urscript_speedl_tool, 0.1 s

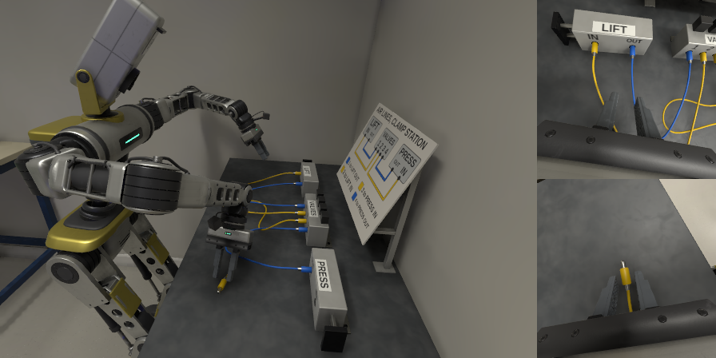R -89 551 533, -14 85 -52, -97 -1 25, 27. L 7 435 1065, 54 83 -13, -23 0 -97, 27. Base. Camera 581, 2 45 89, 100 -5 0

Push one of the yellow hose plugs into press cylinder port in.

speedl(in_tool([-0.019, -0.006, 0.039, 0.00, 0.00, 0.00]), a=5) # right
rq_move(193) # right
speedl(in_tool([0.000, 0.000, 0.000, 0.00, 0.00, 0.00]), a=5) # left
rq_move(194) # left
set_base([0.000, 0.000, 0.00])
